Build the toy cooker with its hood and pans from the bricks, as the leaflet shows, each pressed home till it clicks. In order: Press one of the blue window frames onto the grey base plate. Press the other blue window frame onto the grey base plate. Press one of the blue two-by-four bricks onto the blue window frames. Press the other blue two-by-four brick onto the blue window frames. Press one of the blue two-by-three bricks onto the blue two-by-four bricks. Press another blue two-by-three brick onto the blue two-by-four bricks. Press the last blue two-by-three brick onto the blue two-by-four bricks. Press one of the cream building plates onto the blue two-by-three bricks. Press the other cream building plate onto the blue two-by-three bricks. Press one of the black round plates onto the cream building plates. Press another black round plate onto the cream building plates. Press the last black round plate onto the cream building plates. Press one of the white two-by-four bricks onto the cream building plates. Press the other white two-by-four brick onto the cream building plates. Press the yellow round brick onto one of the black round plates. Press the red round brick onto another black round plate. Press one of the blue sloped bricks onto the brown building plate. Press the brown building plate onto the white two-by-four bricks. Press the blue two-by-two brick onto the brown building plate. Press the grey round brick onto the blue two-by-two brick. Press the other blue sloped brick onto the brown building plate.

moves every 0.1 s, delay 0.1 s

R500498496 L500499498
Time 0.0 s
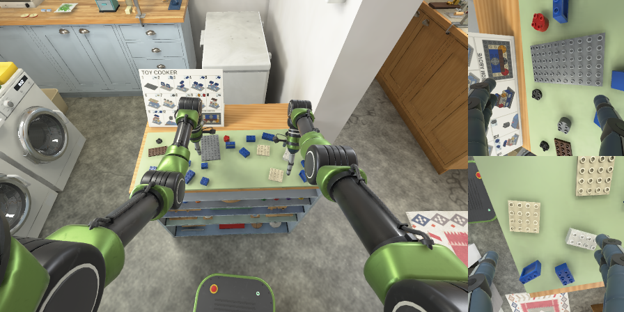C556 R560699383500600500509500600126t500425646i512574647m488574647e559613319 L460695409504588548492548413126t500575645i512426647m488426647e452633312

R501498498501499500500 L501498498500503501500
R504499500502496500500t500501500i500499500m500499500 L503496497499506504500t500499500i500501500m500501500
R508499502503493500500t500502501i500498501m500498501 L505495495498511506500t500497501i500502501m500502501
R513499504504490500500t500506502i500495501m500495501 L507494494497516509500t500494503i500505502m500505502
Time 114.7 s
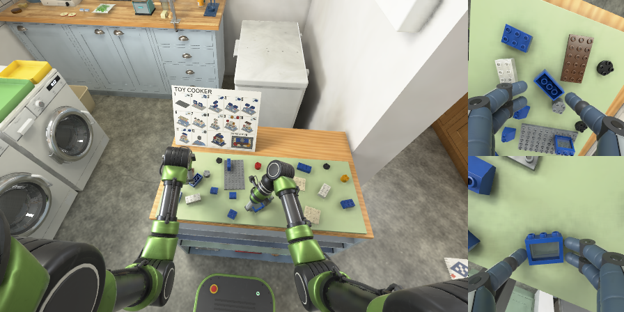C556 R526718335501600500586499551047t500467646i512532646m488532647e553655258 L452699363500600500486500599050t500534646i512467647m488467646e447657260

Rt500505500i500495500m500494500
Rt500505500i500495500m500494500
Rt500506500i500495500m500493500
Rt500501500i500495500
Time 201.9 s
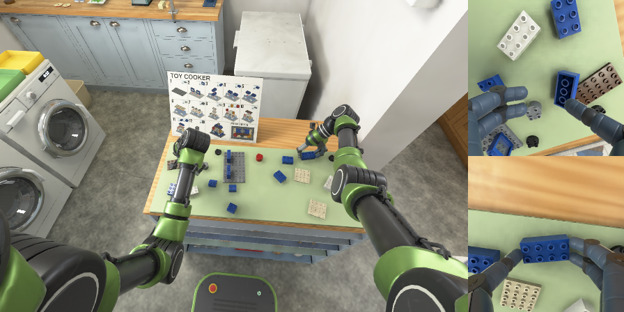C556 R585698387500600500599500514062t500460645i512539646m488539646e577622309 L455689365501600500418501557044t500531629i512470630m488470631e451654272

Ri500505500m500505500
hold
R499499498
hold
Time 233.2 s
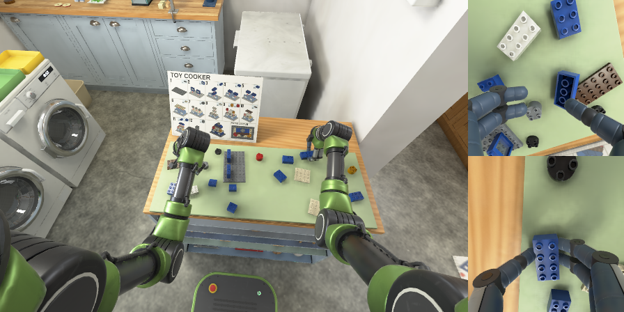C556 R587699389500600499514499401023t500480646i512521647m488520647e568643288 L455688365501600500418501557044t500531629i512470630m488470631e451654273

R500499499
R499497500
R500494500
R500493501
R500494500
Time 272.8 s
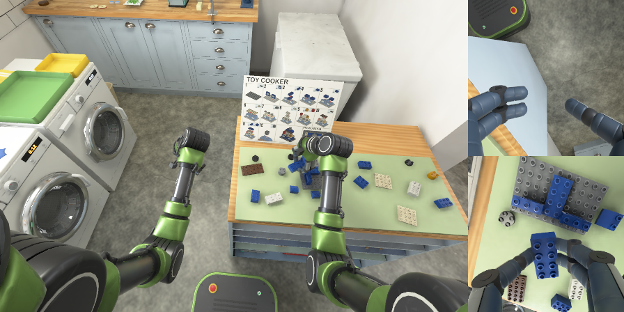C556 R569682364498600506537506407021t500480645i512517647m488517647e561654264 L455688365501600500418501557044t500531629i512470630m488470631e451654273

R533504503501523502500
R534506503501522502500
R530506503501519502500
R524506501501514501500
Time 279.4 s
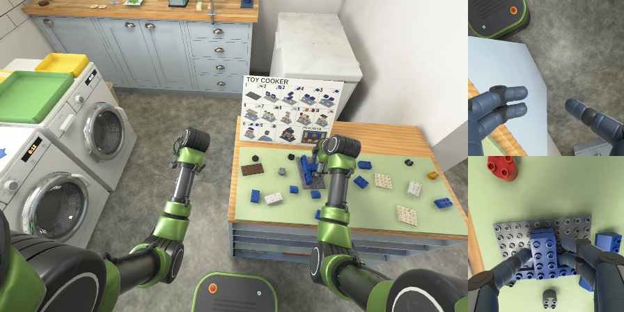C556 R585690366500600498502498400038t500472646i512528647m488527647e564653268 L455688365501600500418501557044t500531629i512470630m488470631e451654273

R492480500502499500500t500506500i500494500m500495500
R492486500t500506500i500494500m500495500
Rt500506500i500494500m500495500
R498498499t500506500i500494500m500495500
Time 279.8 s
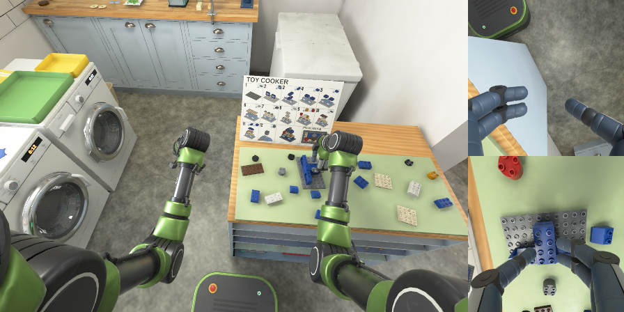C556 R583685366500600500503500400025t500479646i512521647m488521647e563653268 L455688365501600500418501557044t500531629i512470630m488470631e451654273

R499501500t500506500i500494500m500495500
R499505500t500506500i500494500m500495500
R499507500t500505500i500494500m500495500
R499509499i500495500m500495500
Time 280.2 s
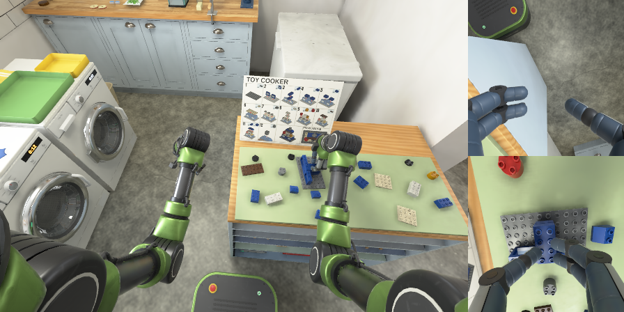C556 R583686367500600500503500400010t500487646i512513647m488515647e563653268 L455688365501600500418501557044t500531629i512470630m488470631e451654273

R500509500m500495500
R500510500t500504499i500497499m500498499
R500512501t500506497i500495498m500497498
hold
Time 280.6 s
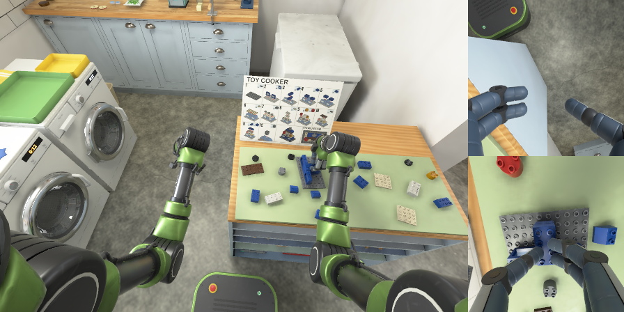C555 R583687368500600500503500400006t500489646i512510646m488514647e564653269 L455688365501600500418501557044t500531629i512470630m488470631e452654274

Rm500495499
R501506498
R501501497
R501494498
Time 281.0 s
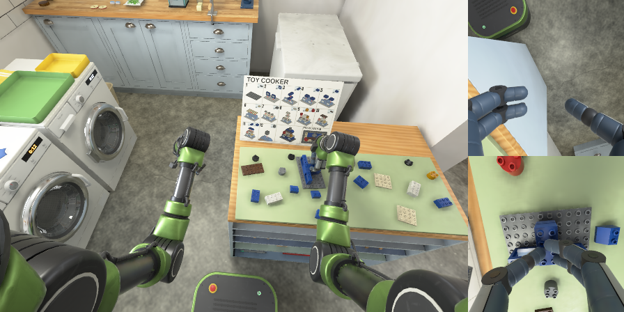C556 R583687368500600500503500400004t500491644i512506645m488516646e564652269 L455688365501600500418501557044t500531629i512470630m488470631e452654274

R500488499
R500488499
Rt500502500i500499500m500497499
Rt500496502i500503502m500499501
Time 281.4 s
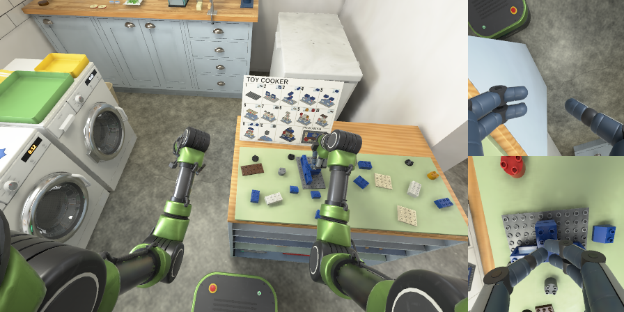C556 R583685367500600499503499400000t500494643i512506645m488510645e563652269 L455688365501600500418501557044t500531629i512470630m488470631e451654273

Rt500498501i500501501m500500501
Rt500496502i500503501
hold
R502501499
R507504499
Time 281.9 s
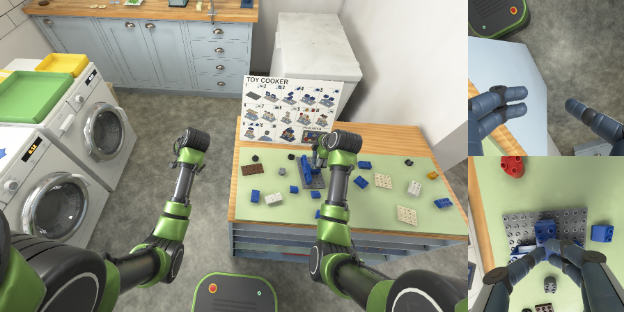C556 R583684367500600499503499400002t500490645i512509646m488510646e563652269 L455688365501600500418501557044t500531629i512470630m488470631e451654273

R509508498
R507510498
R504511498
R502511499
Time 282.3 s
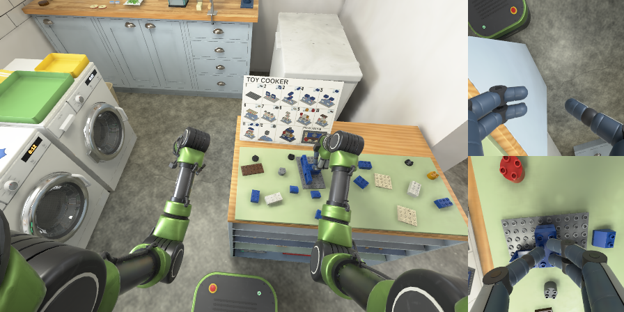C556 R585687367500600500503500400002t500490645i512510646m488510646e564652269 L455688365501600500418501557044t500531629i512470630m488470631e451654273

R501513498
R501514498t500498501
R501513498499501500500i500500501
hold
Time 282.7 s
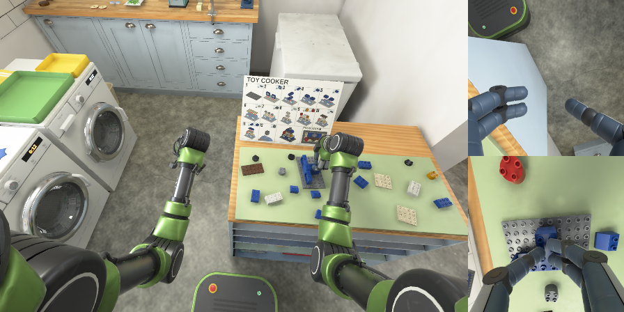C555 R586688368500600501503501400002t500491645i512509646m488509646e564652270 L455688365501600500418501557044t500531629i512470630m488470631e452654274

R501511498m500500501
R501506498
R501500498t500497501
R501492498m500501502
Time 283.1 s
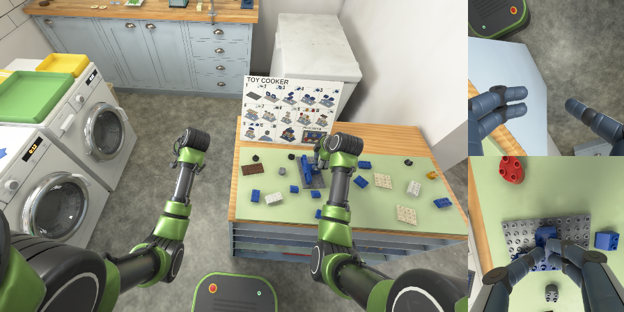C556 R586687368500600500503500400001t500490645i512509646m488509646e565652270 L455688365501600500418501557044t500531629i512470630m488470631e452654274

R501488498t500497501i500501501
Rt500499501
Rt500501500m500500499
hold
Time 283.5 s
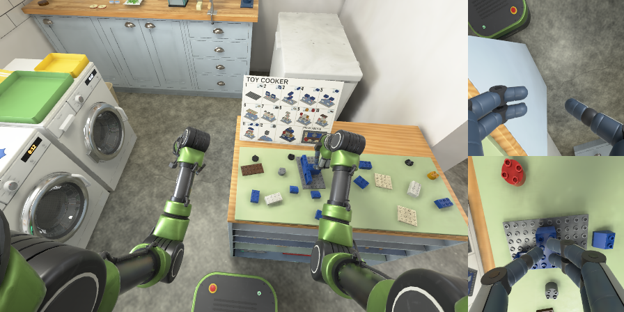C556 R586685367500600500502500400005t500488646i512509647m488510648e564652269 L455688365501600500418501557044t500531629i512470630m488470631e451654273

hold
hold
hold
hold
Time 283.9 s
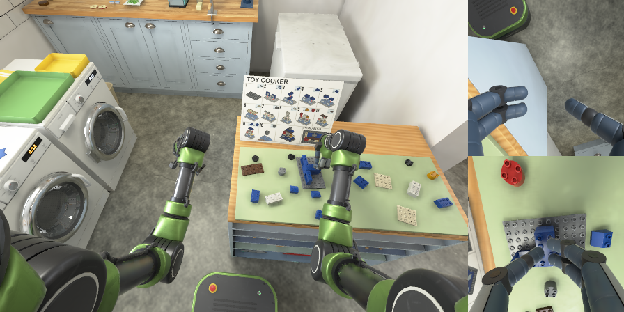C556 R586684367500600500502500400004t500489646i512510647m488510646e564652269 L455688365501600500418501557044t500531629i512470630m488470631e451654273

R493501497
R487503496
R487507496
R491510497
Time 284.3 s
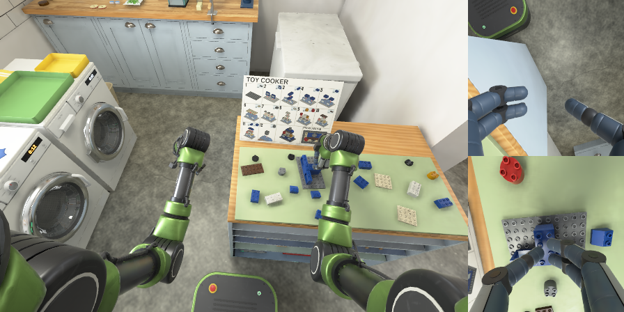C556 R584685366500600500502500400004t500489646i512510647m488510646e563652268 L455688365501600500418501557044t500531629i512470630m488470631e451654273

R495512498
R498512499
R499512499
R499513499
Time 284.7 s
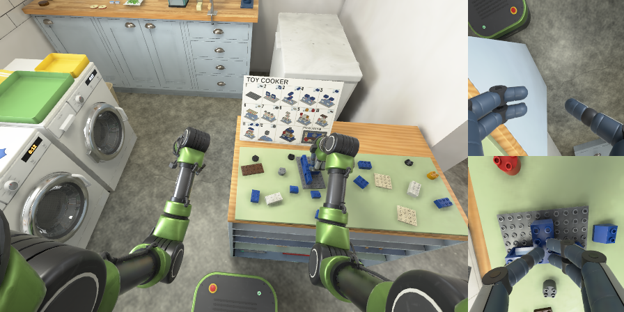C556 R582687367500600500502500400003t500490645i512509646m488510646e563653268 L455688365501600500418501557044t500531629i512470630m488470631e451654274

hold
Rm500499500
R500507499
R500501499m500498500
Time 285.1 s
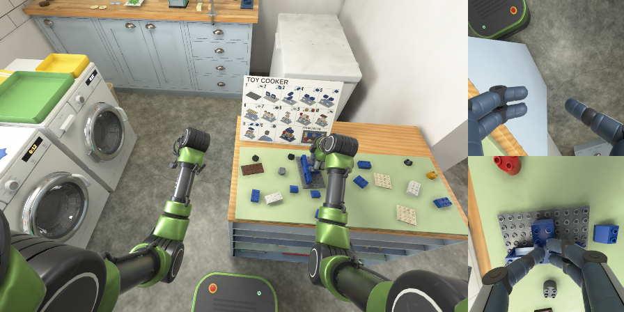C555 R582688368501600501502501400003t500490645i512510646m488511646e563653269 L455688366501600500418501557044t500531629i512470630m488470631e452654274

R498492500t500498501
R496484501
R496483500
Rt500501500
